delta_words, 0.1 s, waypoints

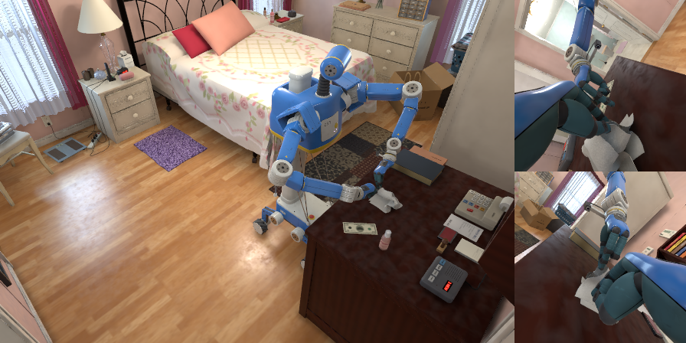R 541 1241 1217, 38 90 21, 79 -44 43, 0, tips 23 47 83, 17 50 125, 6 44 79. L 598 1214 1267, 1 90 -43, 71 30 64, 0, tips 13 -40 125, 17 -52 126, 6 -45 62. Base. Camera 2121, -1 66 76, 100 2 0

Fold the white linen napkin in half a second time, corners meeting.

R right 1t498498499i500496499m500499495 L right 1 up 1 away 1t503481493i503518493m500501501 B500500500
